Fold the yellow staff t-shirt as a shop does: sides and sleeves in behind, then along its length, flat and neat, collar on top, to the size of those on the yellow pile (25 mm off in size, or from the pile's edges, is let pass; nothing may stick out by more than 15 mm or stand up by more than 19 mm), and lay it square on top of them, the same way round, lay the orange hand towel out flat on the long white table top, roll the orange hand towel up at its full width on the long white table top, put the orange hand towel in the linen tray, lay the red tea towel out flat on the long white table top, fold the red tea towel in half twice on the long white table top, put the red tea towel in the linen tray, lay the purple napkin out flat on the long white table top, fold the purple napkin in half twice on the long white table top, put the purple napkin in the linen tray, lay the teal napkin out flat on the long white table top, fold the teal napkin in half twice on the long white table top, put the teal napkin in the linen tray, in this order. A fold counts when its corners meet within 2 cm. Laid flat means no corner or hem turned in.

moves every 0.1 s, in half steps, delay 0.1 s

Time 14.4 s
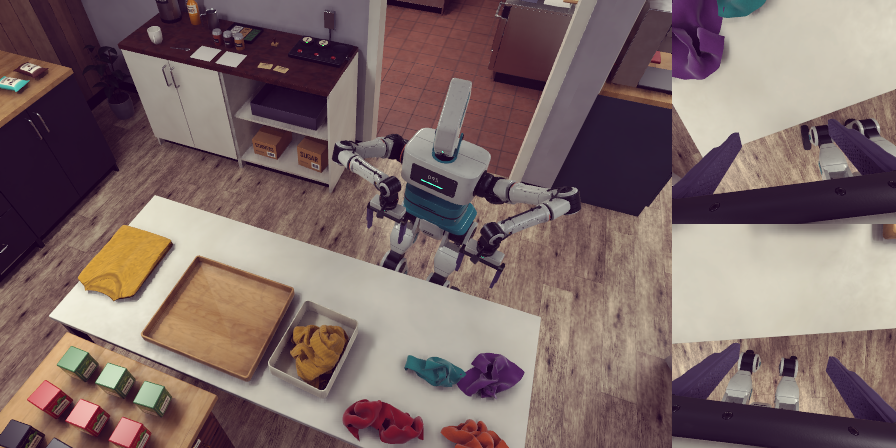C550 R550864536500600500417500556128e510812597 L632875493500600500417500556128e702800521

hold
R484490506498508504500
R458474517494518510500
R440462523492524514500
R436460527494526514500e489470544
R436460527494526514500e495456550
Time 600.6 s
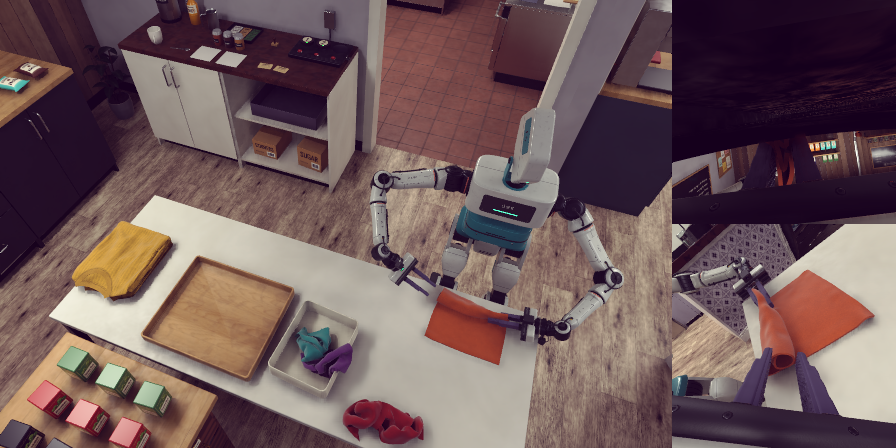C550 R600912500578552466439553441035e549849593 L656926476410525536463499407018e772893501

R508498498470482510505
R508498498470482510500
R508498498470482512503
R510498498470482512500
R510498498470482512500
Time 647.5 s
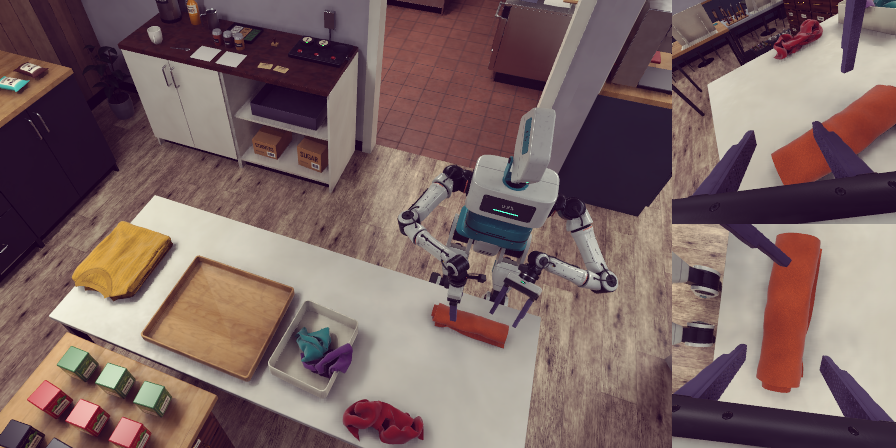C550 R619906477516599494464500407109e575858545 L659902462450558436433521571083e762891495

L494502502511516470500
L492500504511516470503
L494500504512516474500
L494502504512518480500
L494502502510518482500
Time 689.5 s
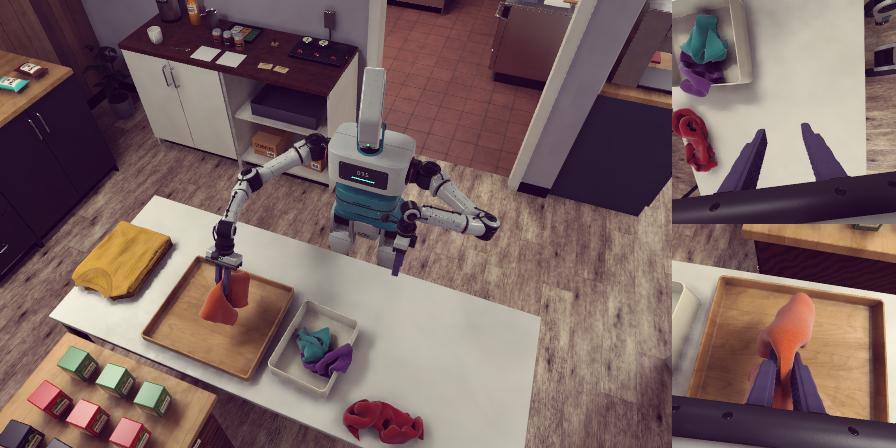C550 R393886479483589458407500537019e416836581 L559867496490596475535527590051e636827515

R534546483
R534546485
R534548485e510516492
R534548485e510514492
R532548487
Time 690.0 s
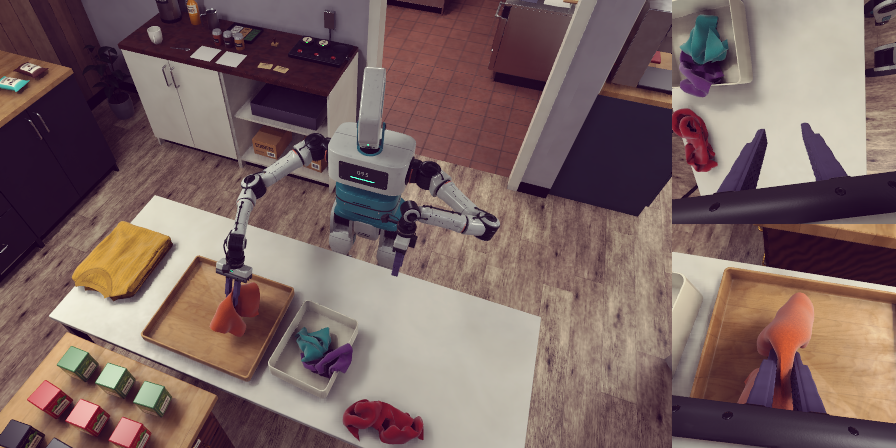C550 R402899475483589458407500537019e419841578 L559867496490596475535527590051e636827515

R532546487
R530542488
R528540488
R528536488
R530536488
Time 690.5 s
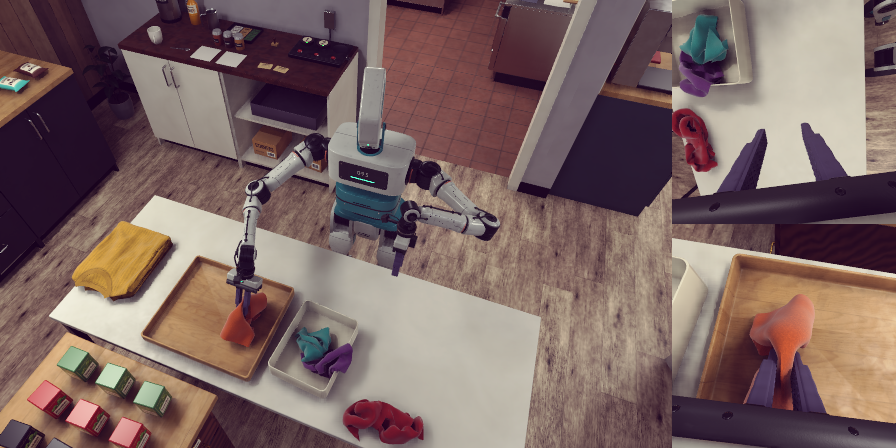C550 R410911471483589458407500537019e423846575 L559867496490596475535527590051e636827515

R530534488
R530536488
R528536490
R528536490
R522530492
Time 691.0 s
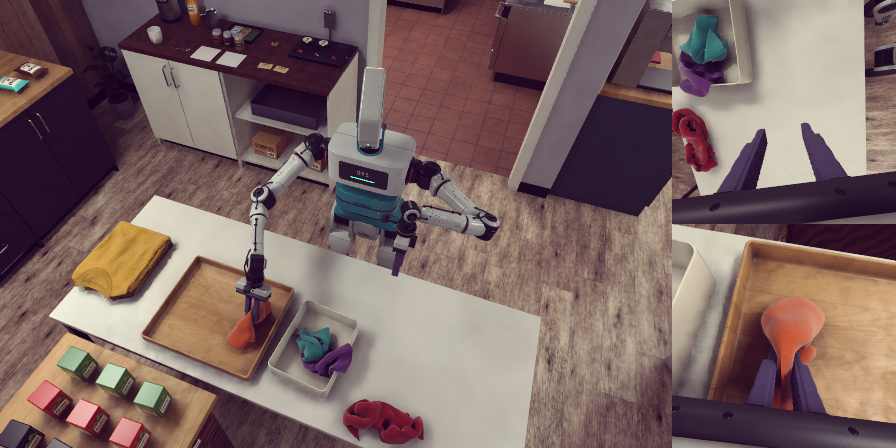C550 R418921468483589458407500537019e428851571 L559867496490596475535527590051e636827515

R516524494
R512520496
R514520496
R512522496
R512520496
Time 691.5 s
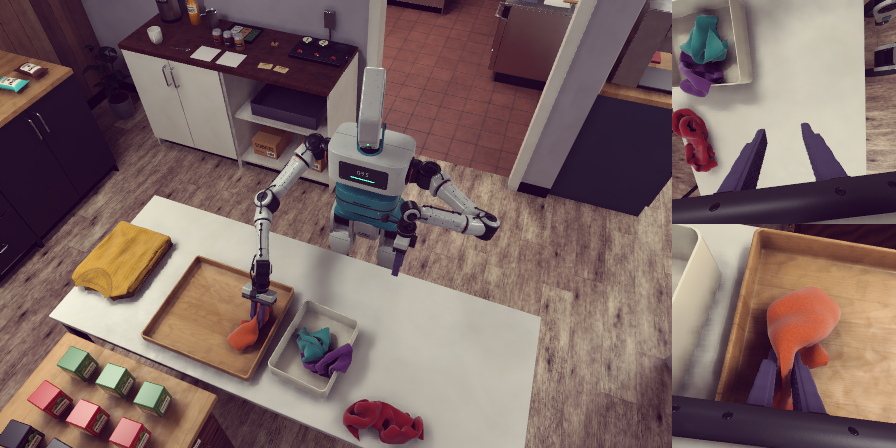C550 R422926467483589458407499537019e432854569 L559867496490596475535527590051e636827515

R510516498
hold
hold
hold
R502502502
R500494502500500498515
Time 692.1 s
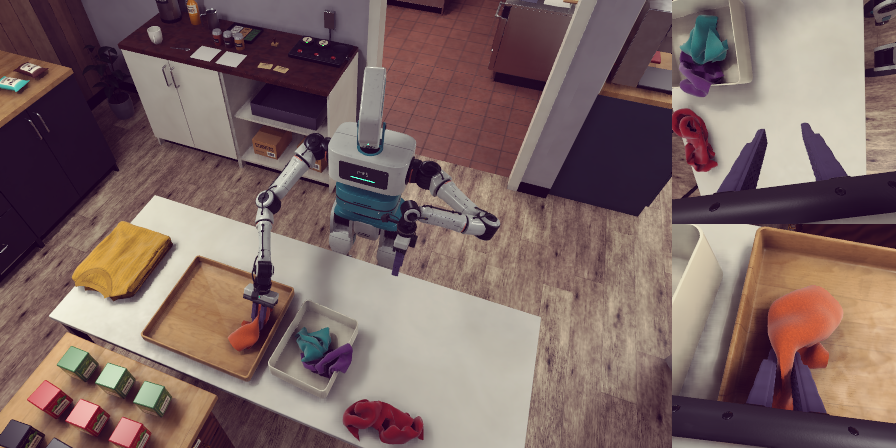C550 R422926466482589457407499537019e432854569 L560867496490596475535527590051e636827515

R500496500500500498513
R500496500
R500498500
hold
hold
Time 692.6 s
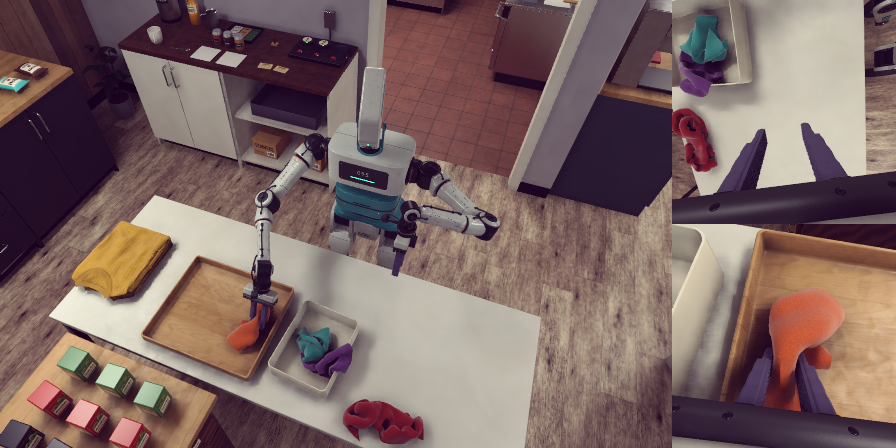C550 R422926466483589457407500537032e431853569 L560867496490596475535527590051e636827515

R498500500500500500520
hold
hold
hold
R500498502500500500520
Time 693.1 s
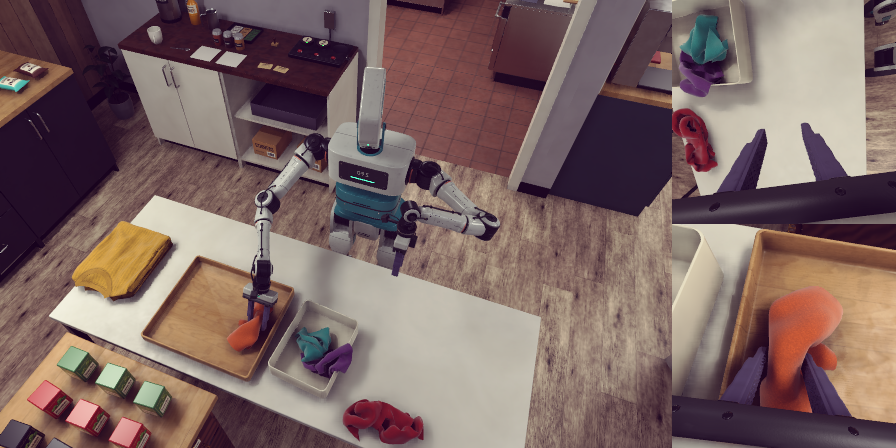C550 R422925466483589457407500537052e431853569 L559867496490596475535527590051e636827515

hold
hold
R498500500
R498496500
R500480506
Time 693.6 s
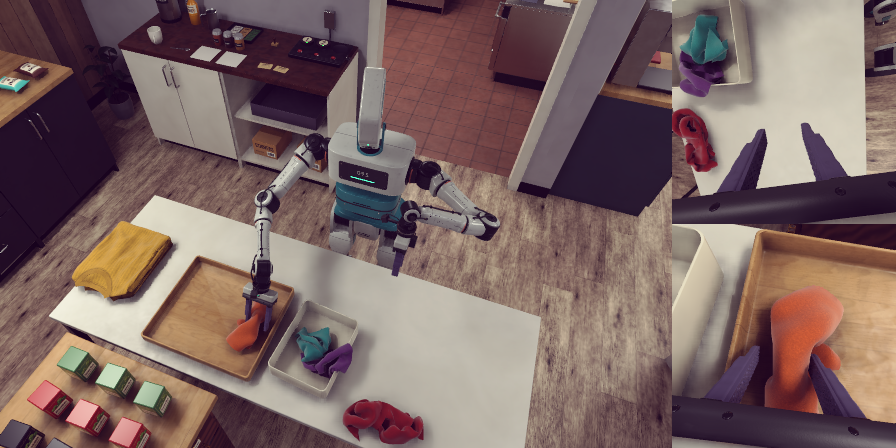C550 R422925466483589457407500537072e431853569 L559867496490596475535527590051e636827515

R502462514e476480514
R502452516e472476516
R502450516
R504452516
R504452516502500500506
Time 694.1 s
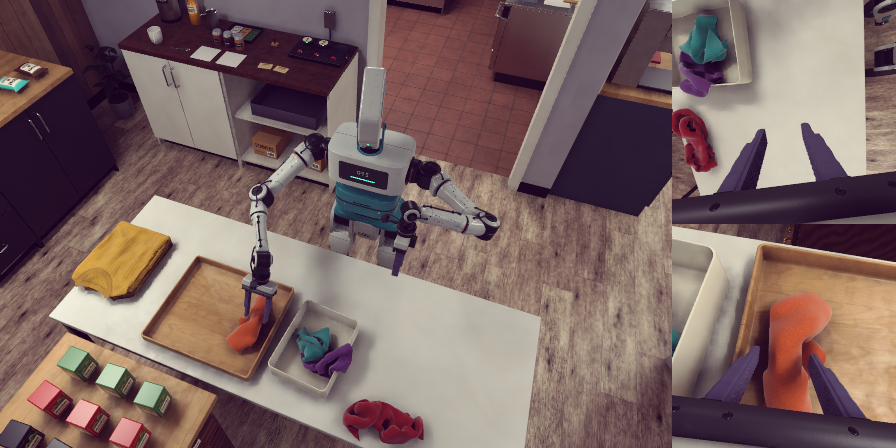C550 R423913471483589457407500537072e424848574 L559867496490596475535527590051e636827515

R502454516508500498500
R504458516514500494512
R506458516518500492500
R506460518518500494506
R506460520518500494500
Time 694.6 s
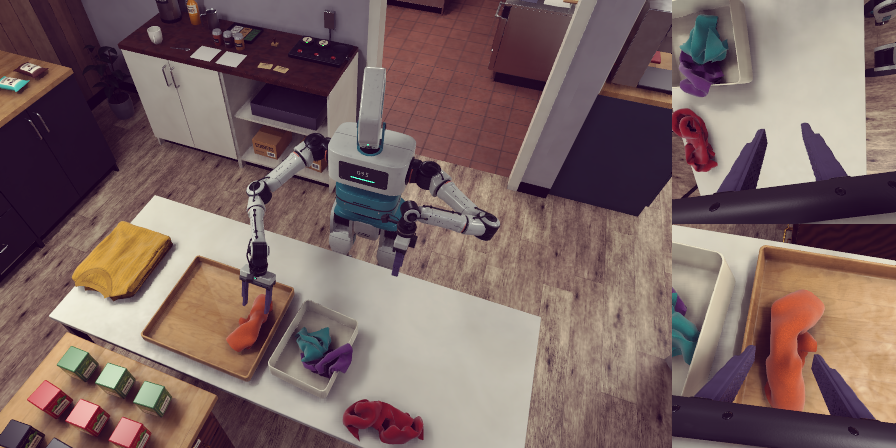C550 R424901475487594468407500537090e424841571 L559867496490596475535527590051e636827515

R504462520516500494500
R502476512510500496500
hold
hold
hold
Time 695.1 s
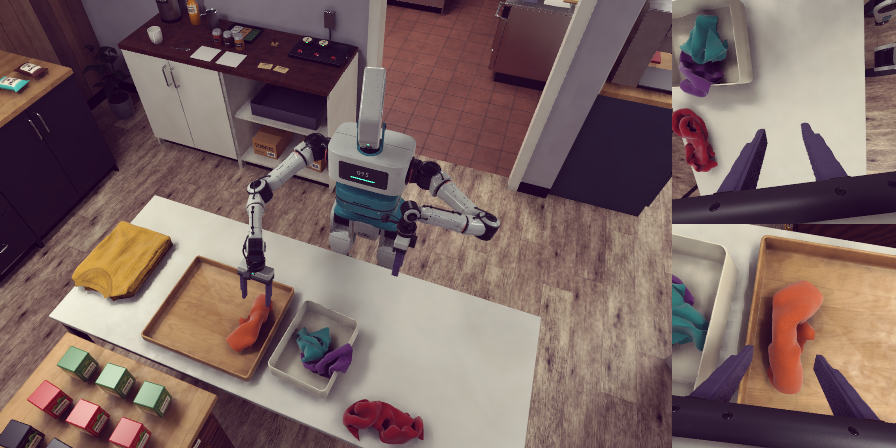C550 R424895478490596476407500537090e426838569 L559867496490596475535527590051e636827515

hold
R498500500
hold
R498500500
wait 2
R500518512488500504504
R502534526476500510508e447530571
R505540536472500510500
R507538534472500510512
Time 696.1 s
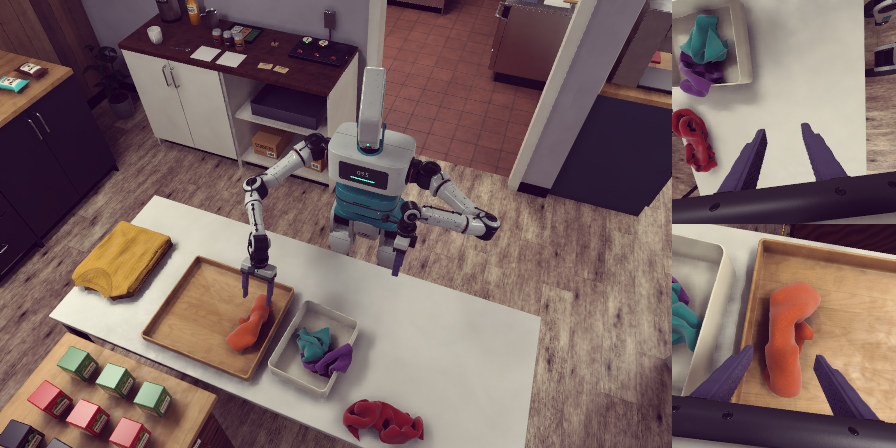C550 R424901483484591462407499537090e417843581 L559867496489596475535527590051e636827515

R507538532472500510500
R507538534472498510503
R507536534470498510500
R507536530472500510500
R504540516484500506500
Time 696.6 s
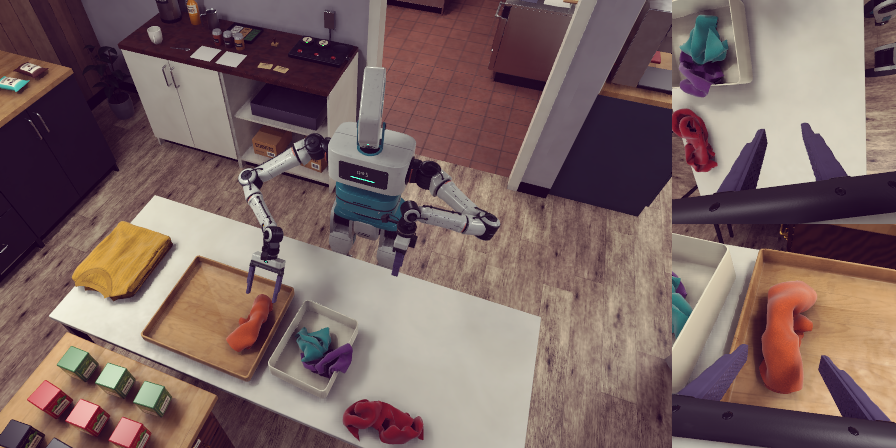C550 R426911492475575439407499537105e411852600 L559867496489596475535527590051e637827515

R500546500
R496548492
R496548492
R496548492
R496544492
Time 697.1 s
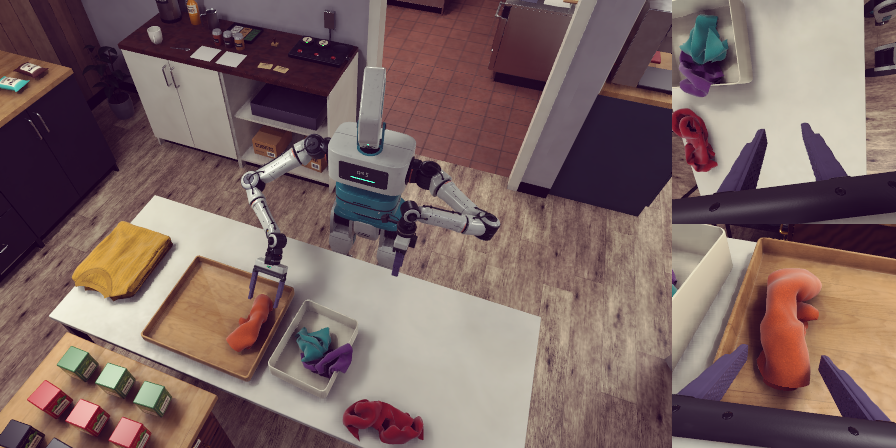C550 R425924490475574438407499537105e413858600 L559867496490596475535527590051e636827515

R500526496e504506494
R500508500
hold
R500500500500500500484
hold
R500500500
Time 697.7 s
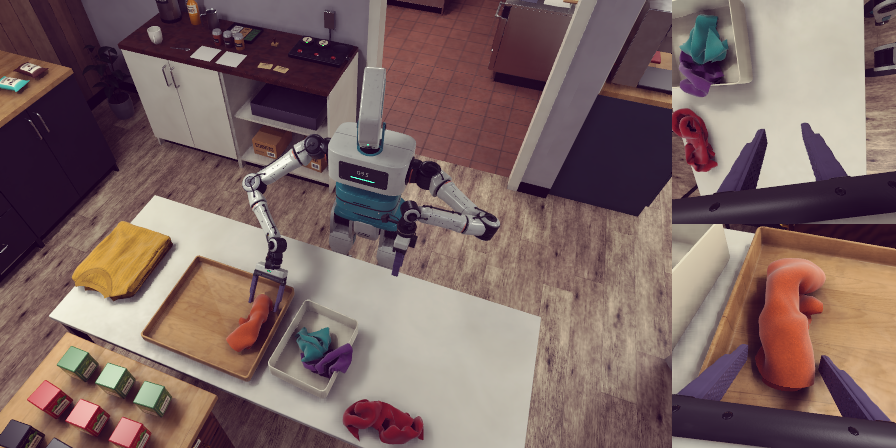C550 R425928490475574438407499537105e414858599 L559867496490596475535527590051e636827515

hold
hold
hold
R500500500500500500484
hold
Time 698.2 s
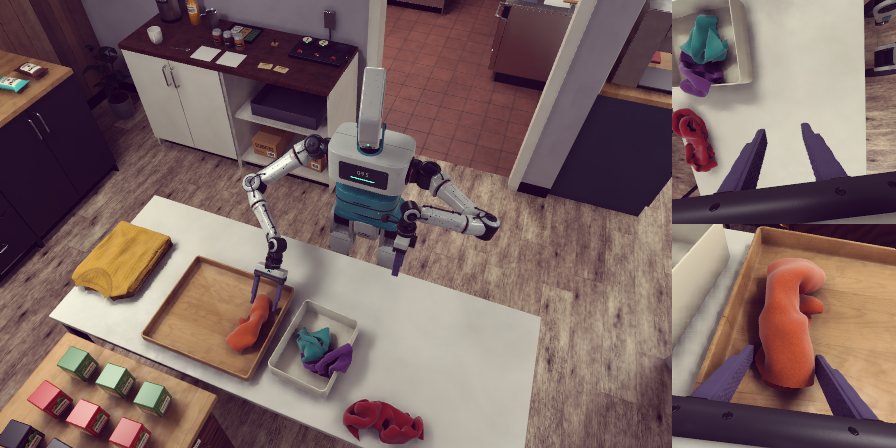C550 R426928490475574438407499537079e414858599 L559867496490596475535527590051e636827515

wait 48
R498500500500500500490
R498500500500500500490
R500500500500500500490
hold
R500500500500500500490
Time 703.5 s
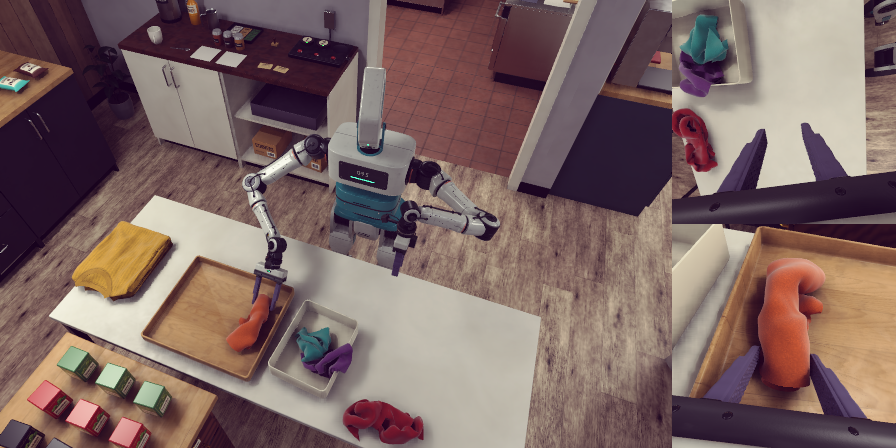C550 R425928490475574438407499537063e414858599 L559867496490596475535527590051e636827515

hold
hold
hold
R500500500500500500503
hold
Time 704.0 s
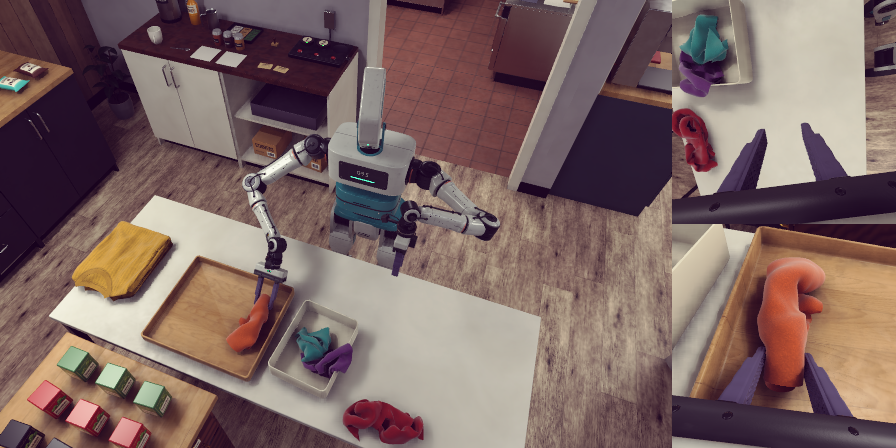C550 R425928490475574438407499537054e414858599 L559867496490596475535527590051e636827515

R500500500500500500490
R500500500500500500490
R500500500500500500490
R500500500500500500494
hold
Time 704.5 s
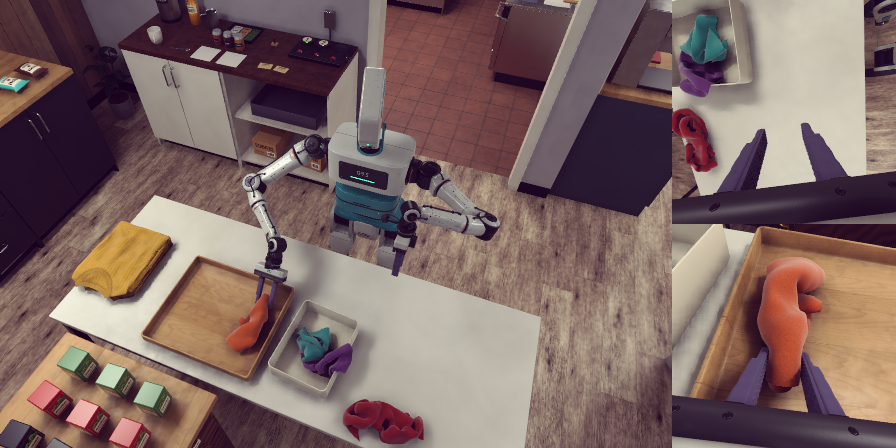C550 R425928490475574438407499537044e414858599 L559867496490596475535527590051e636827515

hold
hold
hold
R500500498500500500490
R500500498500500500490
R500500500500500500490
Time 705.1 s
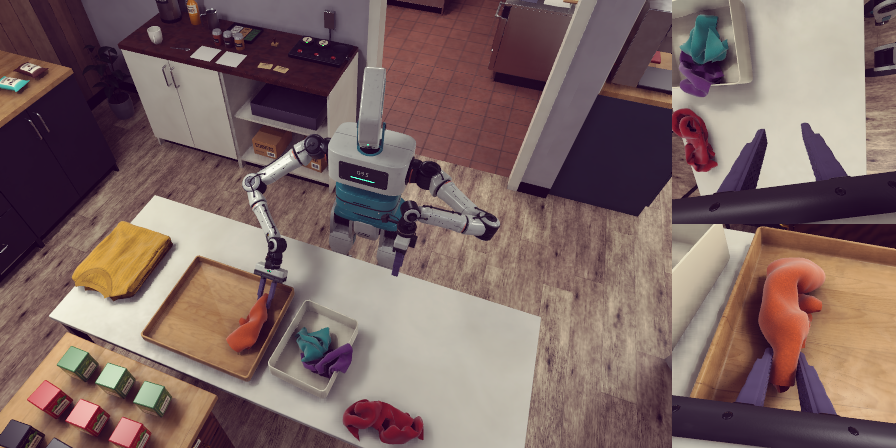C550 R425927490475574438407499537032e414858599 L559867496490596475535527590051e636827515

R500500500500500500490
R500502500500500500490
hold
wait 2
R500500500500500500490
R500500500500500500490
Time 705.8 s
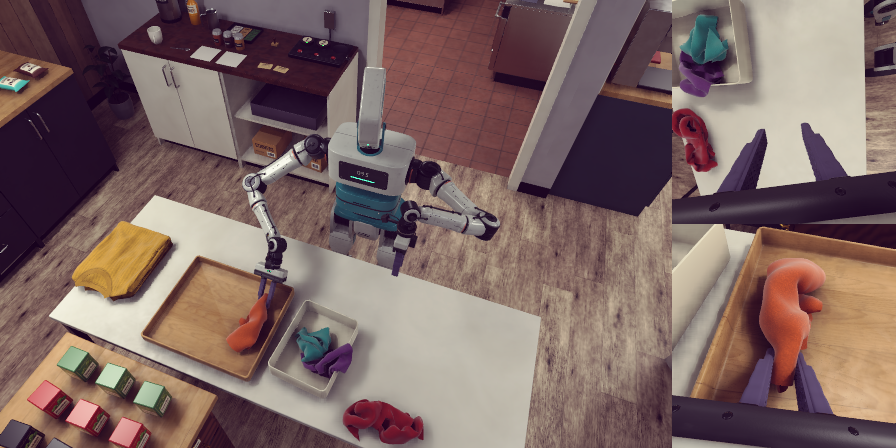C550 R425928490475574438407499537026e414858599 L559867496490596475535527590051e636827515

R498502500500500500490
R498502500500500498490
R500498500500502498490
R500480500504502498500
R500462498508500498500
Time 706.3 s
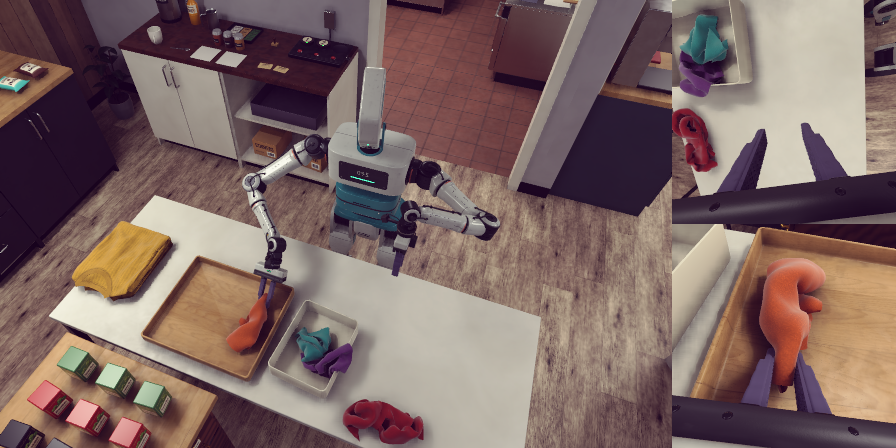C550 R426927490475574438407500537025e414858599 L559867496490596475535527590051e636827515

R498452498508500498500
R498452500508500496500
R498452502510500496500
R498452498510500496500
R496450490510500496500
